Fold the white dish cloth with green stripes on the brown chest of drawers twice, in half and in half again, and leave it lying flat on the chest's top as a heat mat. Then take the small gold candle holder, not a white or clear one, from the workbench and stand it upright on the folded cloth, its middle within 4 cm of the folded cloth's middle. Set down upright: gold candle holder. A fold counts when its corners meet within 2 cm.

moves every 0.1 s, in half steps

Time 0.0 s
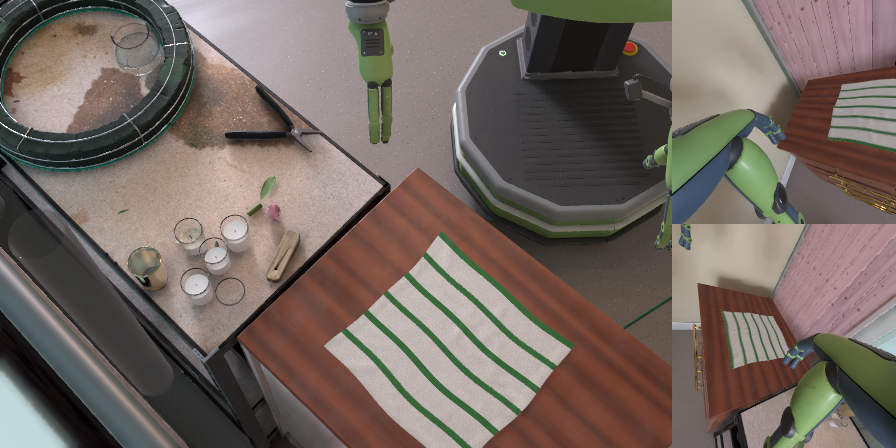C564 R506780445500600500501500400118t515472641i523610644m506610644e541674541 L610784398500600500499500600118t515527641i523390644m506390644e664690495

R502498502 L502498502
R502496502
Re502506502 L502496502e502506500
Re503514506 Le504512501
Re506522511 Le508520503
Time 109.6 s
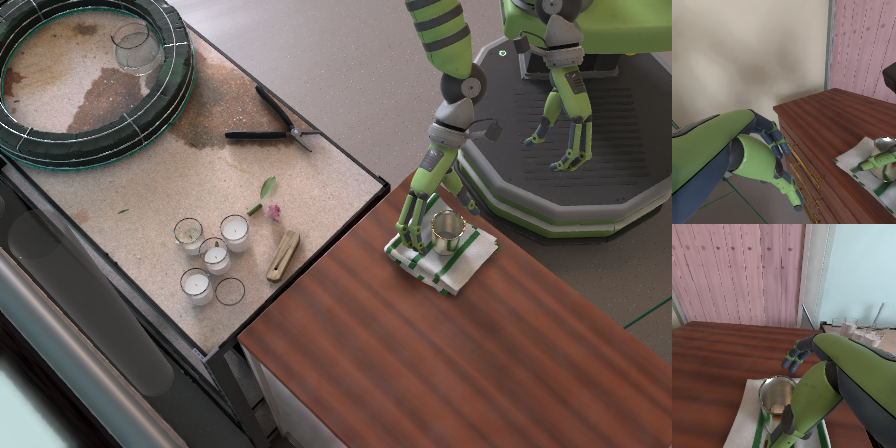C564 R535827409522586454421488440112t515473641i523600644m506600644e513723519 L578816440473589464444516581055t515494646i523424644m506423644e648712513

Rt500504502
Rt500504501
Rt500504500
Rt500504500
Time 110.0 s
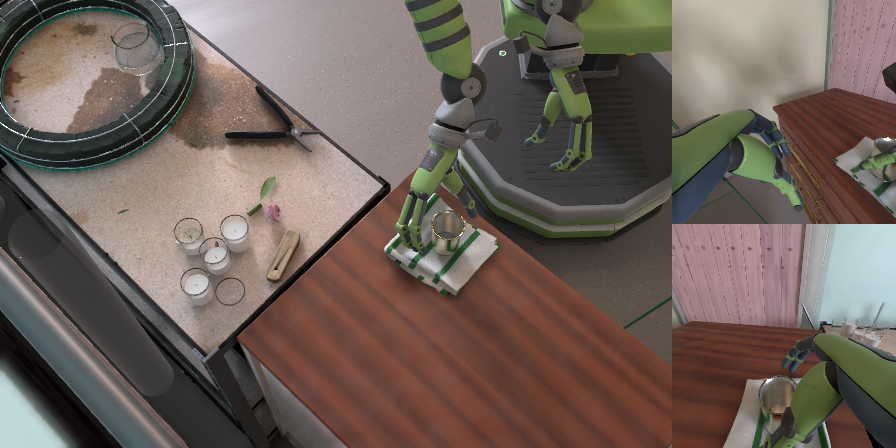C564 R535827409522586454421488440106t515479643i523600644m506600644e513723519 L578816440473589464444516581055t515494646i523424644m506423644e648712513

hold
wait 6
R502492502
R502472502
R503452504
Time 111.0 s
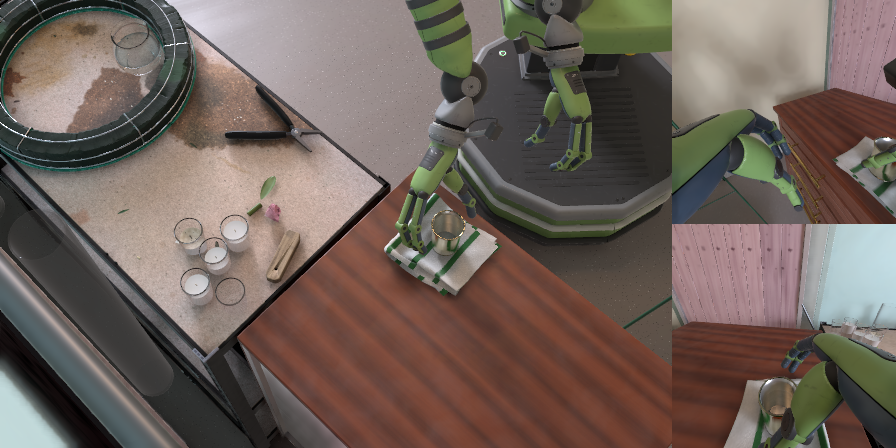C564 R535825409522586454421488440104t515482643i523600644m506600644e514722520 L578816440473589464444516581055t515494646i523424644m506423644e648712513

R505432503
R499422508
R488418516e555438549
R467416527
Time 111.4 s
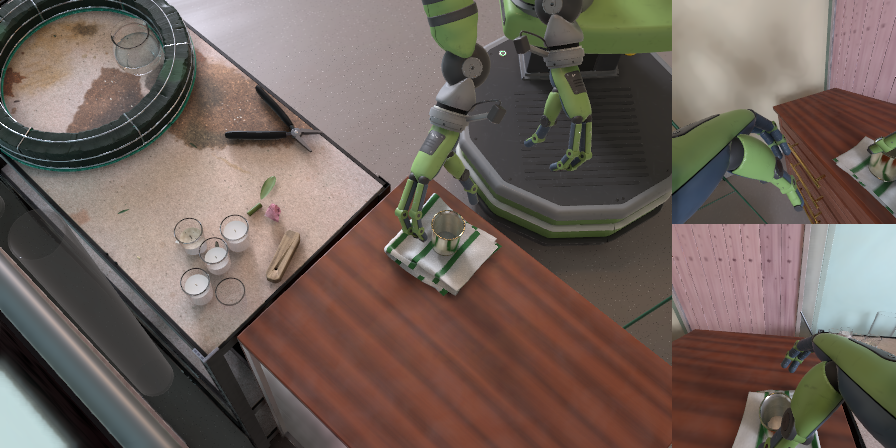C564 R534814410522586453421488440104t515482643i523600644m506600644e521713525 L578816440473589464444516581055t515494646i523424644m506423644e648712513

R443416542
R425414553
R416416560
R418422560
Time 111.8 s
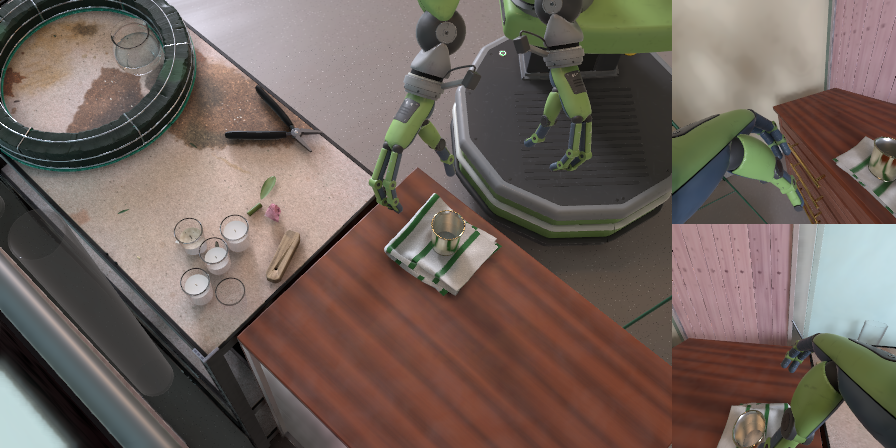C564 R522801418522586453421488441104t515482643i523600644m506600644e534702536 L578816440473589464444516581055t515494646i523424644m506423644e648712513

R430434550
R447450540
R469470527
R486484514
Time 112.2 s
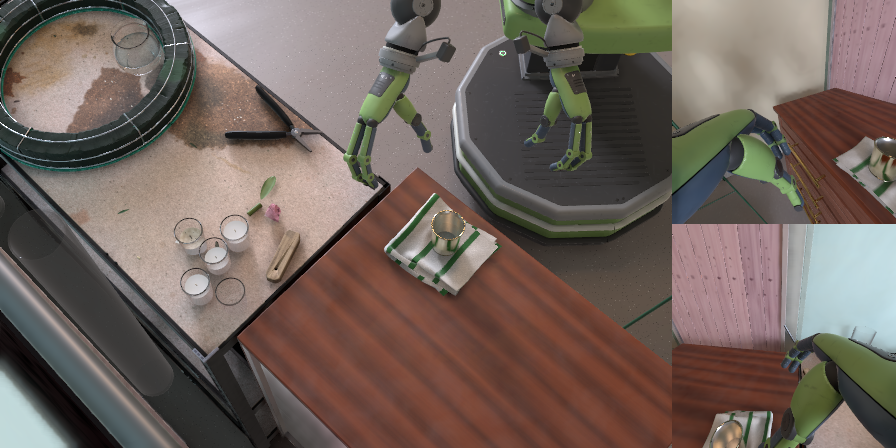C564 R514793424522586454421488440104t515482643i523600644m506600644e544697541 L578816440473589464444516581055t515494646i523424644m506423644e648712513

hold
hold
hold
hold
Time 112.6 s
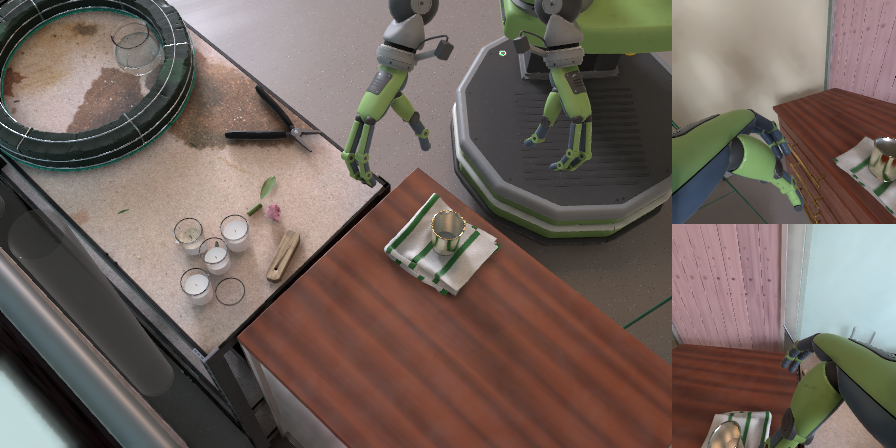C564 R513793424522586454421488440104t515482643i523600644m506600644e545696542 L578816440473589464444516581055t515494646i523424644m506423644e648712513

hold
hold
hold
hold
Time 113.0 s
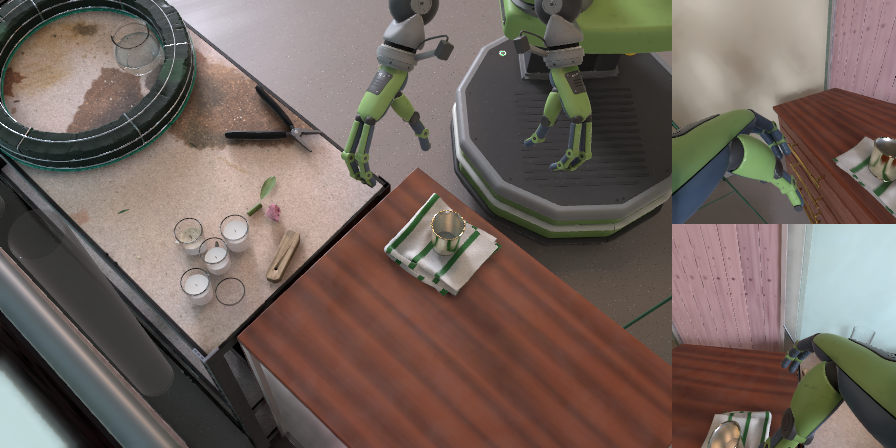C564 R513793424522586454421488440104t515482643i523600644m506600644e545696542 L578816440473589464444516581055t515494646i523424644m506423644e648712513

done
